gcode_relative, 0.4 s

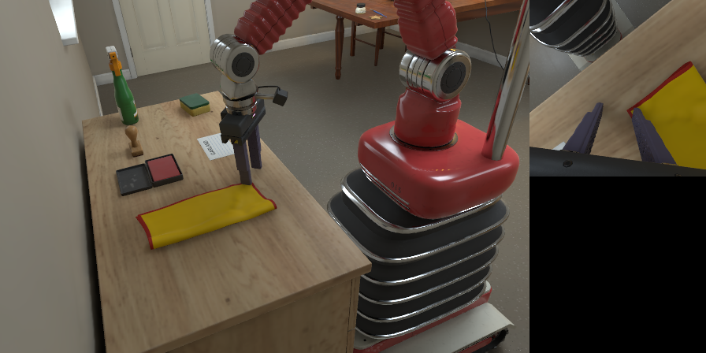R 522 5 880, -6 -6 -100, 70 71 -9, 50. Camera 769 758 1399, -29 -78 -56, -92 39 -6

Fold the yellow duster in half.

G91 G1 X-2.8 Y-3.7 Z0.7 A1.7 B-2.0 C0.0 S50.0
